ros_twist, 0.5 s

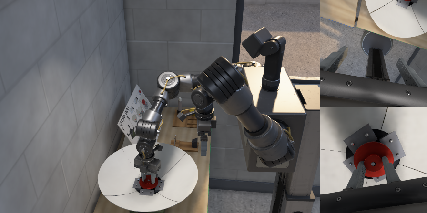R 534 -4 152, 0 0 -100, -92 38 0, 38. L 300 125 470, 0 0 -100, 0 -100 0, 110. Base. Camera 362 1243 1351, 7 -84 -54, -100 -6 -3

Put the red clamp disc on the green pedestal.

right_twist: {linear: {x: 0.000, y: 0.000, z: -0.020}, angular: {x: 0.00, y: 0.00, z: 0.00}}
right_gripper: {position: 0.050}
left_twist: {linear: {x: 0.000, y: 0.000, z: 0.000}, angular: {x: 0.00, y: 0.00, z: 0.00}}
left_gripper: {position: 0.110}
cmd_vel: {linear: {x: 0.000, y: 0.000}, angular: {z: 0.000}}
